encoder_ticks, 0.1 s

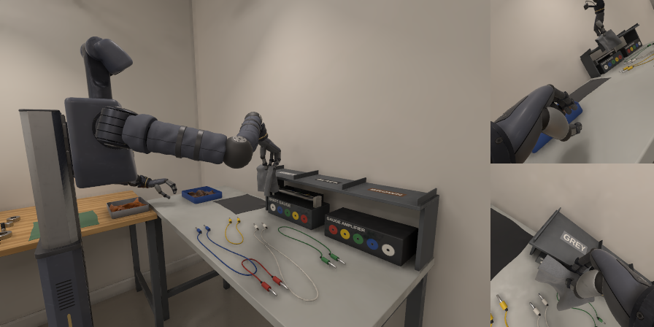R joints 72 35 -58 88 51 -89 46, 642 -194 256, -12 1 -99, 99 -7 -12, 0, tips 16 43 123, 22 58 126, 4 57 125, -13 53 122, -27 54 109. L joints -46 43 17 114 -44 26 88, 366 319 73, 48 -40 -78, -72 33 -61, 25, tips 15 -27 125, 21 -67 126, 4 -67 126, -13 -67 122, -28 -70 109. Torso joints 781. Base. Camera -33 -955 432, 58 80 -15, 81 -59 -2
2866,2444,1383,3044,2623,1035,2572,0,16,43,123,22,58,126,4,57,125,-13,53,122,-27,54,109,1522,2540,2245,3346,1548,2349,3055,25,15,-27,125,21,-67,126,4,-67,126,-13,-67,122,-28,-70,109,781,0,0,2048

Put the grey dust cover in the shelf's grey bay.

2885,2406,1380,2953,2648,1025,2528,0,17,57,117,21,47,122,5,52,123,-13,53,122,-27,54,109,1522,2540,2244,3345,1548,2349,3055,26,15,-26,125,21,-67,126,4,-67,126,-13,-67,121,-27,-70,109,781,0,0,2048
